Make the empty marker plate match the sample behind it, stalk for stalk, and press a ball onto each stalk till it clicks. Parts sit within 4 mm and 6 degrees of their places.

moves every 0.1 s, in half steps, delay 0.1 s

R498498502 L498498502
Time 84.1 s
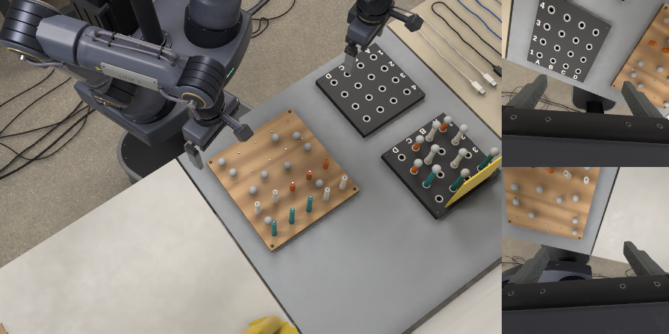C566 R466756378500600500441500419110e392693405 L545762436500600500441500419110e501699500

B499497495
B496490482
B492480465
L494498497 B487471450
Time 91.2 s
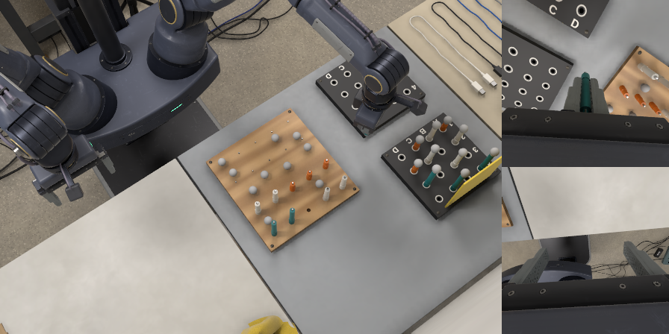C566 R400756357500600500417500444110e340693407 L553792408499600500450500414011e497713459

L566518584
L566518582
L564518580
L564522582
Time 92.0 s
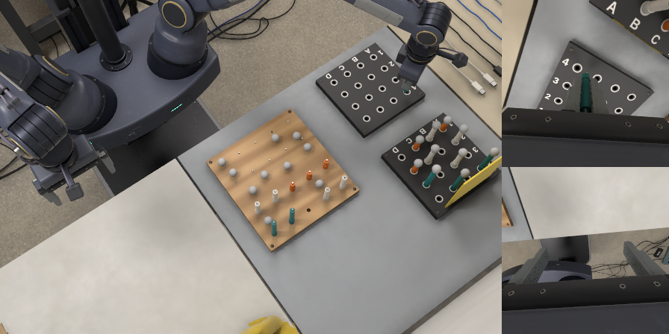C566 R400756357500600500417500444110e340693407 L579802440499600500450499414011e510724468

hold
hold
hold
hold
hold
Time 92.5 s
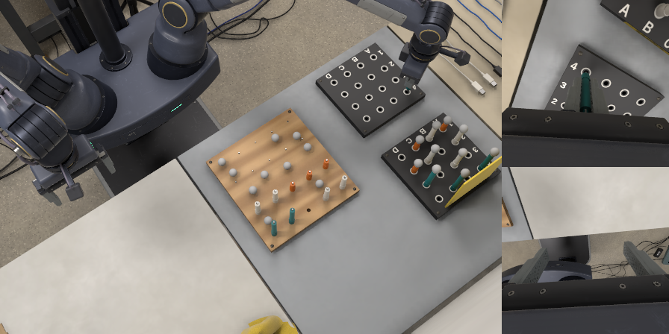C566 R400756357500600500417500444110e340693407 L581803441500600500450500414011e510724469

L496498498
hold
hold
hold
L498504502
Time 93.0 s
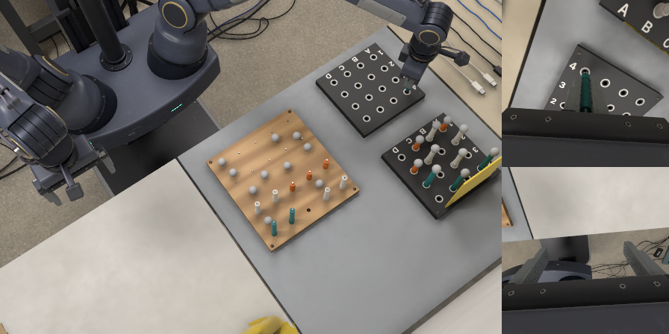C566 R400756357500600500417500444110e340693407 L580804441500600500450500414011e510724469

L498510502
L498512502
L498512500
L498514500
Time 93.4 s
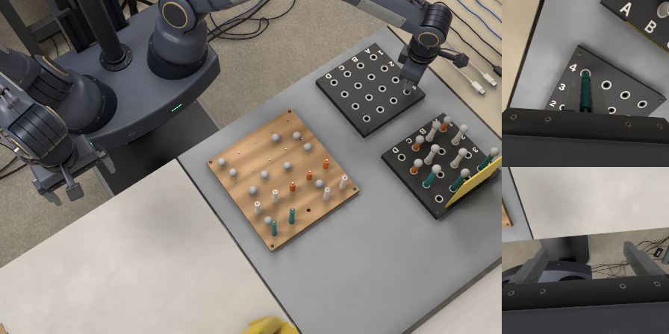C566 R400756357500600500417500444110e340693407 L580806441500600500450500414011e510725468

L498514500
L498510500
L498502500
hold
hold
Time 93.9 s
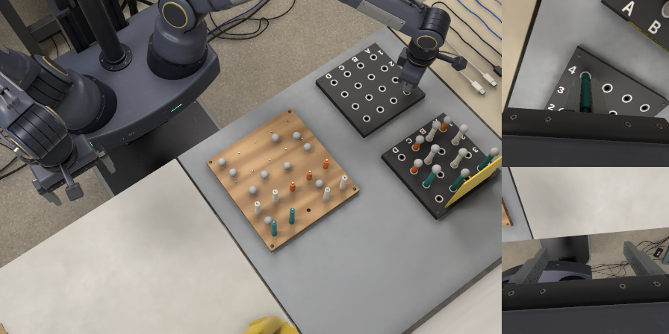C566 R400756357500600500417500444110e340693407 L580808441500600500450500414011e511726468

L498502500500500500521
hold
hold
hold
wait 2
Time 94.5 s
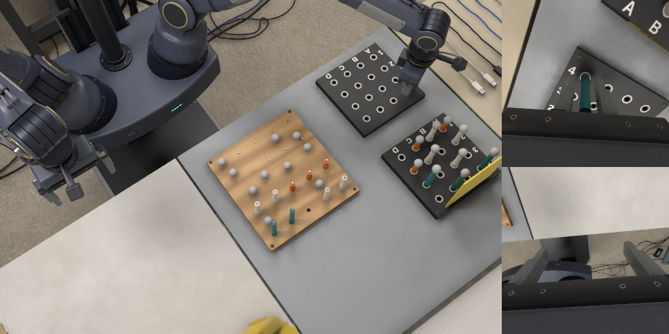C566 R400756357500600500417500444110e340693407 L580809441500600500450500414032e511726468

L498486502
L498466500
L498440500
L498412500
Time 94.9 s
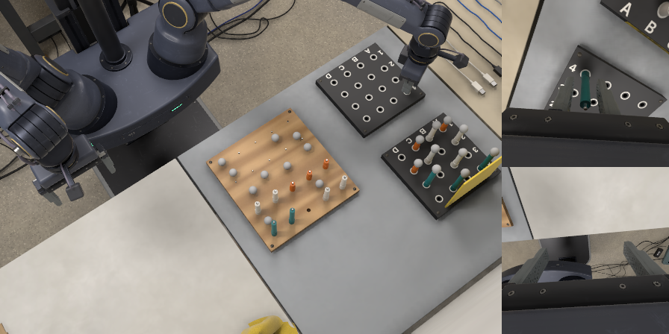C566 R400756357500600500417500444110e340693407 L580802441500600500450500414032e510724469

L491402491
L477410472
L461436449
L449466426
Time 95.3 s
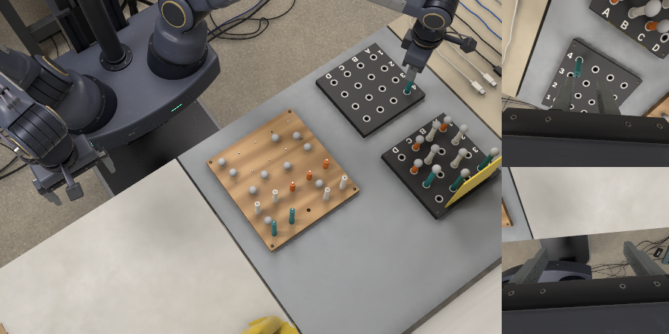C566 R400756357500600500417500444110e340693407 L576784435500600500450500414032e505718467

L438492413
L435504410
L435508410
L437510409
